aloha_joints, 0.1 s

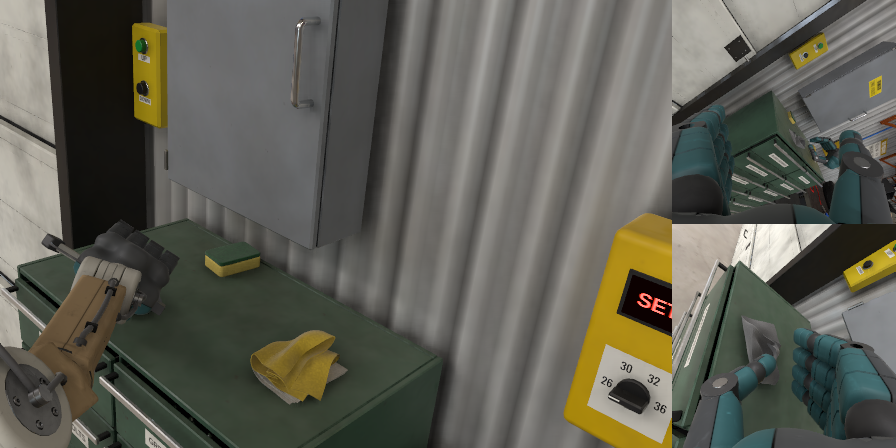R joints -18 35 103 50 -19 16, 510 -415 85, 90 13 -41, 42 -50 76, 23, tips 0 -25 180, 43 24 184, 14 24 184, -14 24 184, -43 24 184. L joints 33 17 32 115 -74 35, 647 133 100, 42 -91 -3, -44 -23 87, 156, tips 0 96 180, 43 -93 184, 14 -93 184, -14 -93 184, -43 -93 184. Torso joints 740. Camera -474 -667 634, 91 -8 -40, -4 -99 9
[0.568, 0.300, 0.558, 2.000, -1.290, 0.611, 1.00, 0.000, 0.096, 0.180, 0.043, -0.093, 0.184, 0.014, -0.093, 0.184, -0.014, -0.093, 0.184, -0.043, -0.093, 0.184, -0.306, 0.616, 1.802, 0.878, -0.331, 0.282, 0.15, 0.000, -0.025, 0.180, 0.043, 0.024, 0.184, 0.014, 0.024, 0.184, -0.014, 0.024, 0.184, -0.043, 0.024, 0.184, 0.740]

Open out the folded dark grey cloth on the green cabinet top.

[0.567, 0.300, 0.561, 1.999, -1.289, 0.612, 1.00, 0.000, 0.096, 0.180, 0.043, -0.092, 0.184, 0.014, -0.092, 0.184, -0.014, -0.092, 0.184, -0.043, -0.092, 0.184, -0.359, 0.665, 1.867, 0.834, -0.316, 0.373, 0.21, 0.000, -0.031, 0.180, 0.043, 0.027, 0.184, 0.014, 0.027, 0.184, -0.014, 0.027, 0.184, -0.043, 0.027, 0.184, 0.740]
